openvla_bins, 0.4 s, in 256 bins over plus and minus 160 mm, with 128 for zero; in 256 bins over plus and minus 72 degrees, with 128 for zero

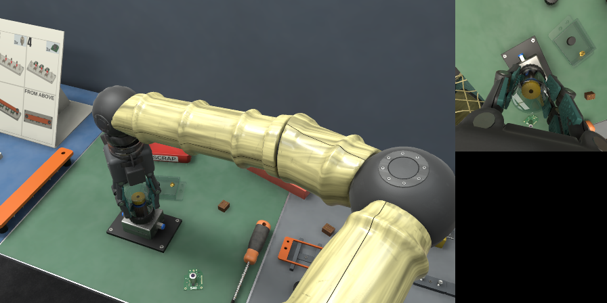R -184 99 921, 1 73 68, 91 -29 29, 47. Camera 1613, -1 -73 -68

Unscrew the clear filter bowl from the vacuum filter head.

128 129 129 128 130 130 136
